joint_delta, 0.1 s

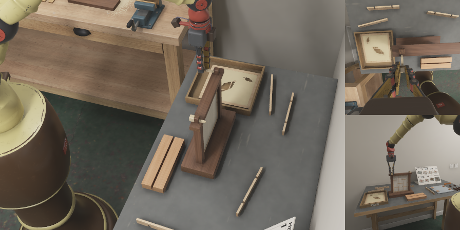R joints -9 34 11 74 0 61 31, 723 115 283, 0 0 -100, -38 -93 0, 13. Torso joints 348. Camera 690 -983 1355, -5 64 -77, 100 -3 -9

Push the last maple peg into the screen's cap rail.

R503510496488500507497497
